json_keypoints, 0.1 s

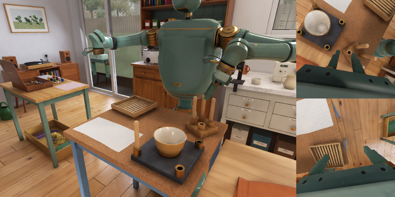R 422 -383 1089, 0 0 -100, 0 -100 0, 110. L 378 263 1070, 13 -39 -91, -95 -31 -1, 36. Base. Camera 1102 479 1334, -75 -55 -36, -59 81 -1
{"right": {"points": [421.8, -382.6, 1208.7, 421.6, -317.5, 1088.7, 421.7, -447.5, 1088.7]}, "left": {"points": [362.1, 309.8, 1179.5, 351.3, 254.8, 1069.8, 404.7, 272.2, 1070.2]}, "base": [0.0, 0.0, 0.000]}

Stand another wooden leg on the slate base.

{"right": {"points": [421.7, -382.6, 1208.6, 421.6, -317.7, 1088.6, 421.7, -447.7, 1088.7]}, "left": {"points": [328.8, 328.9, 1173.4, 308.6, 276.4, 1063.7, 364.0, 285.7, 1063.5]}, "base": [0.1, 0.1, 0.000]}
